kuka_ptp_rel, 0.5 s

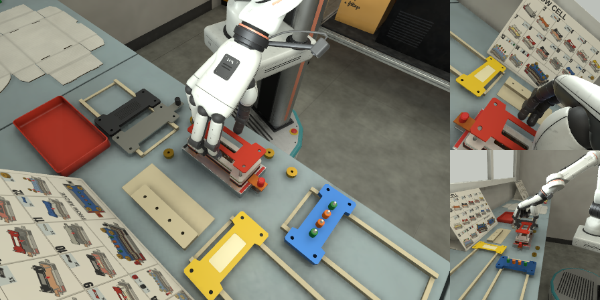R joints -58 8 110 -53 44 58, 437 458 102, 2 1 -100, 96 28 2, 60, tips 21 26 177, 34 107 178, 9 107 178, -14 57 93, -31 56 85. Torso joints 428. Base. Camera 632 753 561, -32 -48 -82, -85 53 2

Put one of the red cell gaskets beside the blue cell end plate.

PTP_REL {A1 -0.07, A2 -0.38, A3 -0.13, A4 -0.20, A5 0.25, A6 -0.70}
GRIP(35.2)
SET_thumb({thumb_x 0.9, thumb_y 11.3, thumb_z -2.3})
SET_index({index_x -0.6, index_y -4.5, index_z -0.4})
SET_middle({middle_x -0.8, middle_y -4.9, middle_z -1.1})
SET_ring({ring_x 0.1, ring_y -0.6, ring_z -3.4})
SET_little({little_x 0.1, little_y -0.1, little_z -3.3})
